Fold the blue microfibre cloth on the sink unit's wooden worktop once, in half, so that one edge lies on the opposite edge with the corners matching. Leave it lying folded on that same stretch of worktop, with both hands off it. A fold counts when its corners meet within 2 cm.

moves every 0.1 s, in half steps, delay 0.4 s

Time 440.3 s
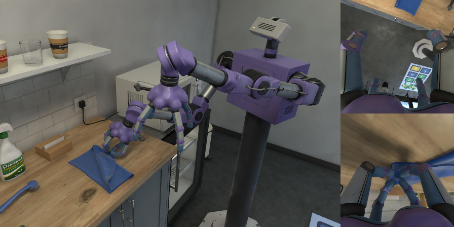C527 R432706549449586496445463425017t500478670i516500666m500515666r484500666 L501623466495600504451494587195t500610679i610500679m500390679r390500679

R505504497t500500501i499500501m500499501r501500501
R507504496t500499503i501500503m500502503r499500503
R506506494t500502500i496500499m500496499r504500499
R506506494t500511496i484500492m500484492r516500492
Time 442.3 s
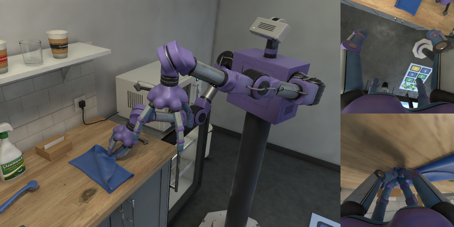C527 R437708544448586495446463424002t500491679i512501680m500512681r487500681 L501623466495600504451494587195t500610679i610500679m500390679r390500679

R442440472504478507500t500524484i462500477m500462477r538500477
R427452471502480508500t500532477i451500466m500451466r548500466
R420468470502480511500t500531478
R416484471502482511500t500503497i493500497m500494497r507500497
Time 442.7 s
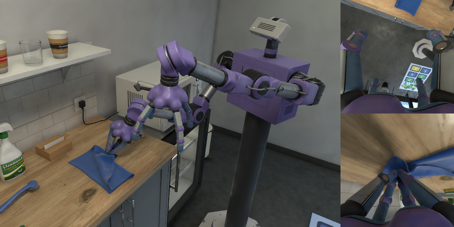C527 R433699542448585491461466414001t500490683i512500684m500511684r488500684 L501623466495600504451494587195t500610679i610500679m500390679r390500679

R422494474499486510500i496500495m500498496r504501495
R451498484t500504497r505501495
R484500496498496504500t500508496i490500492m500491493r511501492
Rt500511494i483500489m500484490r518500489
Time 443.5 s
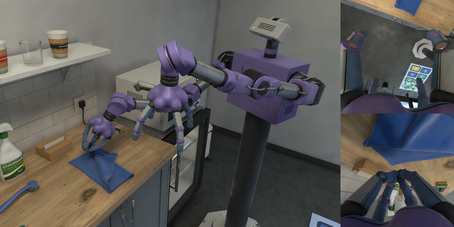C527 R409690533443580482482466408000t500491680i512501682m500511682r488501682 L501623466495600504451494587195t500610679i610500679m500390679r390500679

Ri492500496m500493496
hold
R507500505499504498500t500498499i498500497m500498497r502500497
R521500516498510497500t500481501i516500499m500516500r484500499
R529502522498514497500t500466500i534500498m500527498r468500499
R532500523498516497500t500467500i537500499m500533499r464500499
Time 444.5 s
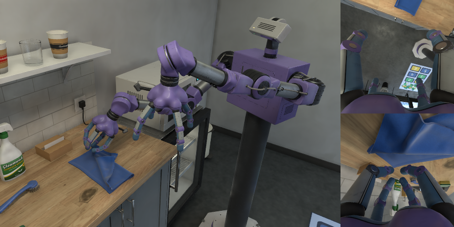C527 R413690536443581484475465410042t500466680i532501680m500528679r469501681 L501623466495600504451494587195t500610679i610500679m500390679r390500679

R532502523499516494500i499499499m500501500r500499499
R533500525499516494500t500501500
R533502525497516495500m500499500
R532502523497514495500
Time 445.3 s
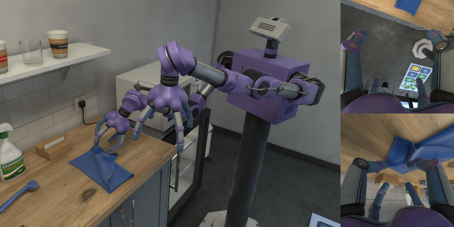C527 R427691547446584492454463420080t500450679i550500679m500550679r450500679 L501623466495600504451494587195t500610679i610500679m500390679r390500679

hold
R501502497499502498500m500499500
R502514492501514497500t500504500i496500500m500495500r504500500
R504524486500526496500
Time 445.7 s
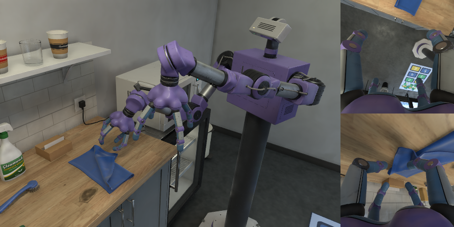C527 R433692551448585496446463425079t500451679i550500679m500549679r450500679 L501623466495600504451494587195t500610679i610500679m500390679r390500679

R504532484500526496500t500504500i496500500m500496500r504500500
R503532489500520496500t500500501i499500500m500499500r501500500
R501532495501512497500t500505499i493500498m500492498r507500498
R501532497t500501500i498500500m500499500r502500500
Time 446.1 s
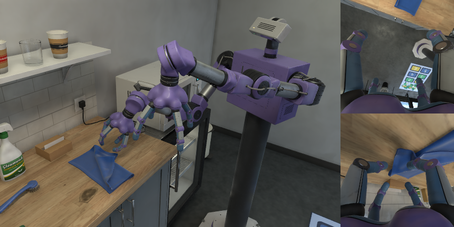C527 R433694550449586499440464428075t500453679i548500678m500547679r452500679 L501623466495600504451494587195t500610679i610500679m500390679r390500679

R502530499t500506498i493500498m500492498r507500498
R501524502t500499500i501500501m500503500r499500501
R500518500i502500501m500503501
R500514500t500497501
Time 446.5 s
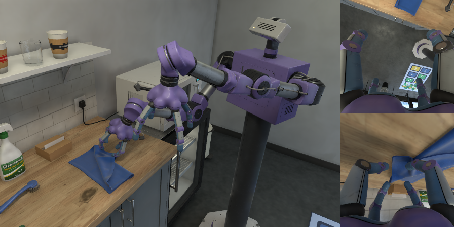C527 R434701548452588506430466437065t500457678i543500678m500542678r457500678 L501623466495600504451494587195t500610679i610500679m500390679r390500679

hold
hold
Rt500499501
Ri503499502
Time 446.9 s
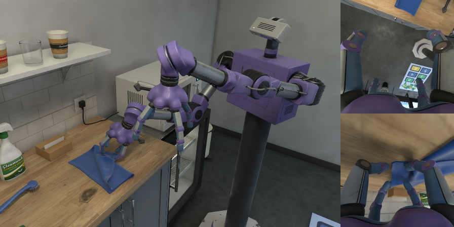C527 R434706548452588506431466437066t500457678i542500678m500543678r457500678 L501623466495600504451494587195t500610679i610500679m500390679r390500679

hold
Rt500501500i499499500m500496499r503500500
R502506499t500508498i490500497m500487496r511500497
R503506498t500514495i481500493m500479492r520500493
R504506495t500521491i471500487m500470486r529500486
R502502496t500520490i472500485m500472485r528500485
R503502498t500514493i481500490m500481490r519500490
R503502498t500508498i491500497m500491497r509500497
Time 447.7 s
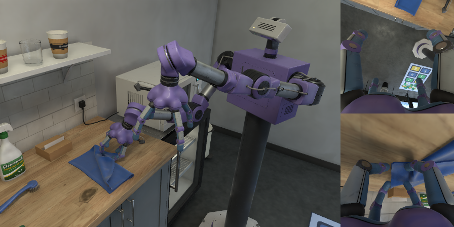C527 R434706548452588505431466437060t500460678i539500678m500539678r460500678 L501623466495600504451494587195t500610679i610500679m500390679r390500679

R504502495m500494499r506501499
R504502495t500506499i492500497m500492498r508501498
R505502497t500507498i490500496m500490496r509501497
R505502497t500508497i488500494m500489494r510501495
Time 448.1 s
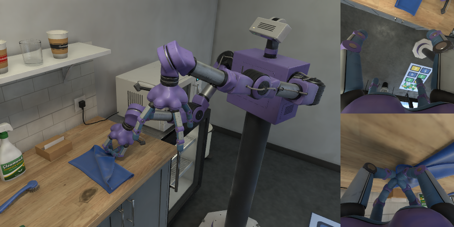C527 R435707547452588505431466437009t500482668i511500665m500510665r489499665 L501623466495600504451494587195t500610679i610500679m500390679r390500679

R504504495t500509496i487500493m500488493r511502494
R504504495t500510495i486500492m500486492r512502493
hold
R505502497t500510495i485500491m500485492r512502493
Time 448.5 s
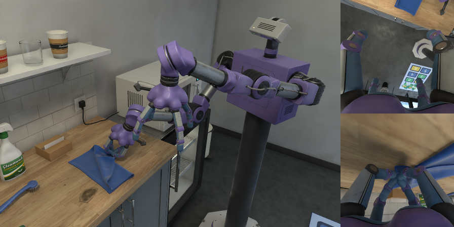C527 R436707547452587506431466437006t500484671i511500668m500510668r490498667 L501623466495600504451494587195t500610679i610500679m500390679r390500679

R504502495t500511494m500484491r513502492
R504504495i484500490m500484490
R502502496t500512493i483500489m500483489r514502491
R505502497
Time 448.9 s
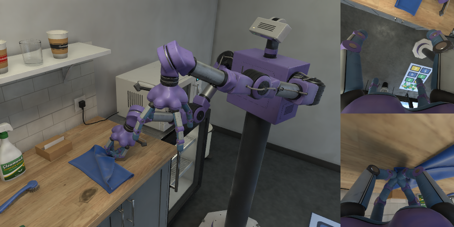C527 R436708546452587506431466437005t500485672i510500670m500510669r492498668 L501623466495600504451494587195t500610679i610500679m500390679r390500679

R505502497t500513493
R503504498m501482488r515502490
R502504496t500513492i482500488
Rt500513492m501481488r516502490
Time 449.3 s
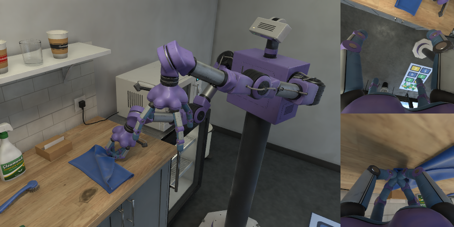C527 R437709545452588505431466437005t500486673i510500670m499510670r492498669 L501623466495600504451494587195t500610679i610500679m500390679r390500679

hold
R500496500500494500500
R498484501504482500500t500514491i481500487m501480486
R492470498505474501500r516502488
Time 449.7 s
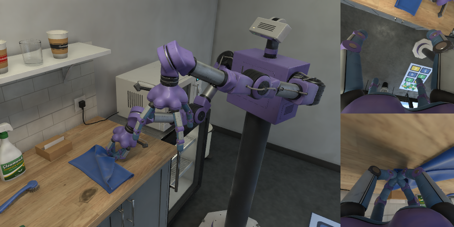C527 R438709544452587505431466437004t500486673i510500671m499510671r492498670 L501623466495600504451494587195t500610679i610500679m500390679r390500679

R482454492506472503500
R480458493505478504500
R489476497
Rr517502488
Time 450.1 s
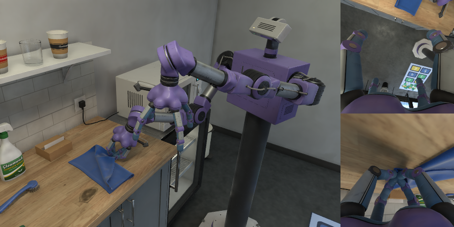C527 R438708544452587504434467432004t500486674i509500671m499510671r492498670 L501623466495600504451494587195t500610679i610500679m500390679r390500679

R499498498500500500500
hold
hold
hold
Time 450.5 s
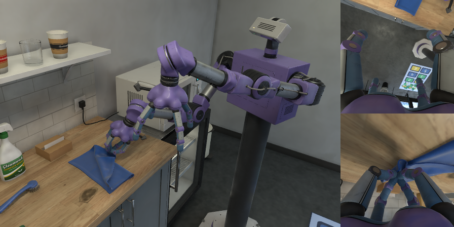C527 R435700543450586499446468422004t500486674i509500672m499510671r492498670 L501623466495600504451494587195t500610679i610500679m500390679r390500679

hold
hold
hold
hold
hold
hold
hold
hold
hold
Rt500514491
hold
hold
hold
hold
hold
hold
hold
hold
hold
hold
hold
hold
hold
hold
hold
hold
hold
Rt500514491
hold
hold
hold
Ri481500486m501479486
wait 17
R503484501504502491500i481501487m501480486r517502488
R505466501505502481500t500506495i491501493m501490493r507502495
R506464503506504475500t500490502i511501503m501510503r488502504
R510476506511498475500t500479505i525501507m501524507r474502508
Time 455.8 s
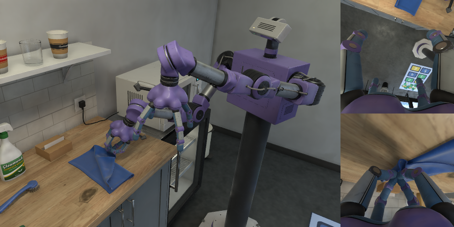C527 R435700543450586499446468422003t500487674i509499671m499509672r492498670 L501623466495600504451494587195t500610679i610500679m500390679r390500679

R506488503519466482500t500479505i526501507m500525506r474502508
R503496501528432488500t500487503i518500505m500518504
R500500500533414492500
R500498500532410495500
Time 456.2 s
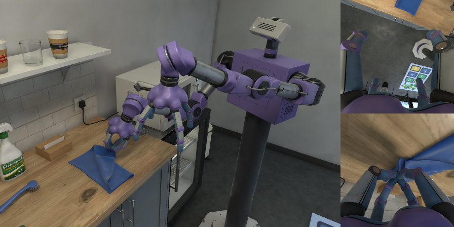C527 R436695543459591503442476422007t500484674i511499672m500511672r491498671 L501623466495600504451494587195t500610679i610500679m500390679r390500679

R500500500532410495500
R500500500532410495500
R500500500532410495500
R500500500532410495500
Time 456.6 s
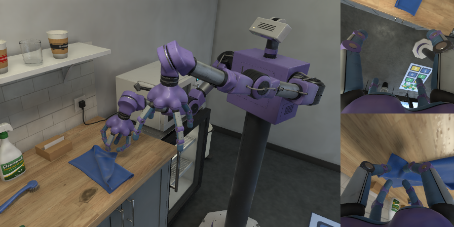C527 R437694544466594506476498403051t500464679i535500679m500535678r466500678 L501623466495600504451494587195t500610679i610500679m500390679r390500679

R500500500532410495500
R500500500532410495500
R500500500534412494500
R500500500534412494500
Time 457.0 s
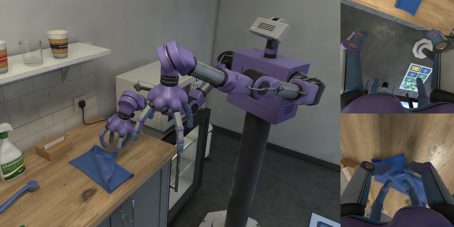C527 R437694544466594505541520411052t500464679i536500679m500536678r465500679 L501623466495600504451494587195t500610679i610500679m500390679r390500679

R502500499532410495500
R502500499531410494500
R500500500531410494500
R498500501529414495500
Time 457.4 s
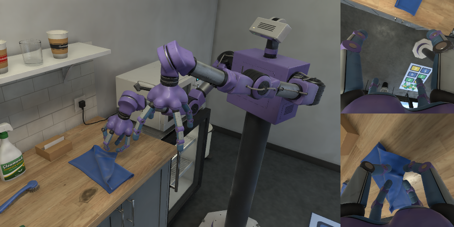C527 R437694544466594506586533462052t500464679i536500679m500536678r465500679 L501623466495600504451494587195t500610679i610500679m500390679r390500679

R500500500520444498500
R500500500509478499500
hold
hold
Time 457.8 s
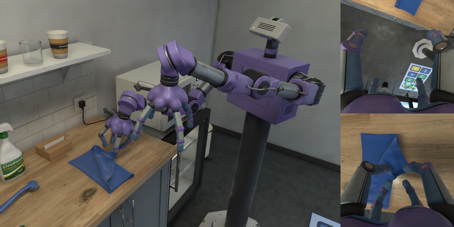C527 R437694544467594506590530530052t500464679i536500679m500536678r465500679 L501623466495600504451494587195t500610679i610500679m500390679r390500679

hold
R486510513501490506500t500489500i511500500m500511500r489500500
R475520524504480511500t500487500i513500500m500513500r486500500
R471528529506478510500
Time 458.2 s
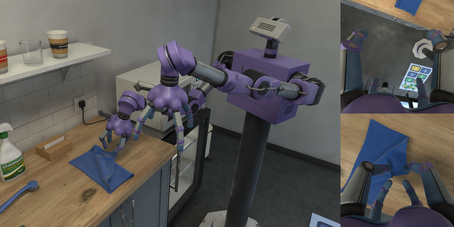C527 R437694544466594506580525555052t500464679i536500679m500536678r465500679 L501623466495600504451494587195t500610679i610500679m500390679r390500679

R475526524506482510500
R481524518503486510500
R488522512501490506500
R495522507
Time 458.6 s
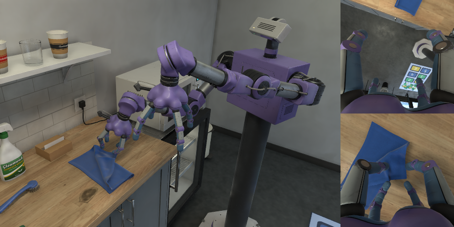C527 R434696547461592505573528562073t500453679i545500679m500545678r455500679 L501623466495600504451494587195t500610679i610500679m500390679r390500679

R498522504
R500518500
R500516500
R500512500
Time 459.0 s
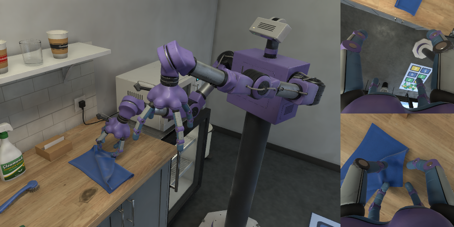C527 R430701550457590503566529569078t500451679i549500679m500549679r451500679 L501623466495600504451494587195t500610679i610500679m500390679r390500679

R500510500t500501500i499500500
R502506499t500505499i492500498m500493499r507500499
R503506498t500505500i495500500m500496501r504500501
R504504495t500504500m500496500r503501501
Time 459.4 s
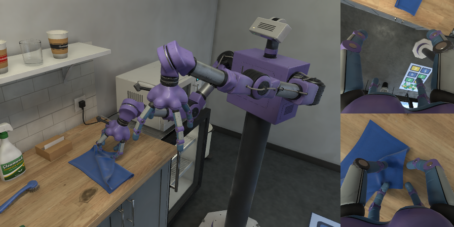C527 R430705550456590503566530569078t500451679i549500679m500549679r451500679 L501623466495600504451494587195t500610679i610500679m500390679r390500679

R504504495t500504499i495500499m500495499r504501499
R504504495t500512496i482500494m500482494r515501495
R504504495t500504500i496500500m500496500r503501501
R503502494t500501502i500500502m500499502
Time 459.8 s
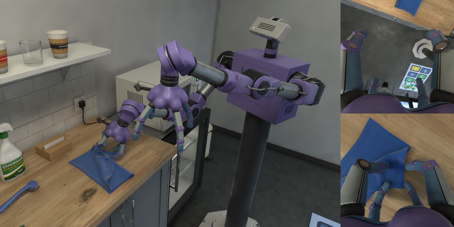C527 R430706550456590503566530569070t500456679i544500678m500545679r457499678 L501623466495600504451494587195t500610679i610500679m500390679r390500679

R503502494501498497500t500499501i500500501m500500501r500500501
R504502495t500511496i485500494m500484494r514500495
R502504496500500496500t500504501i497500501m500496501r502500502
R502502496t500501502i501500503r499500503
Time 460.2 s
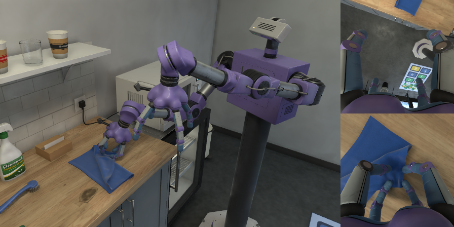C527 R431707549456590503566530569053t500463677i534500677m500535677r465500677 L501623466495600504451494587195t500610679i610500679m500390679r390500679

R501500497498500497500t500500503i503500504m500503504r498500504
R503502498497500495500t500502499i498500499m500498499r501500499
R504502500t500509496i488500495m500488495r510500496
R504502500498500497500t500517492i476500488m500475488r523501489
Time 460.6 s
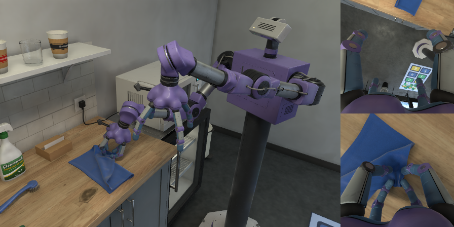C527 R432707548459591503566528570042t500468678i529500677m500529677r471500677 L501623466495600504451494587195t500610679i610500679m500390679r390500679

R503502498500500496500t500518492i475500487m500475487r524500488
R502502499500500496500t500496504i506500505m500506505r495500505
R502502499500500496500t500492507i512500510m498515508r486502508
R503500501500500496500t500493506i511501509
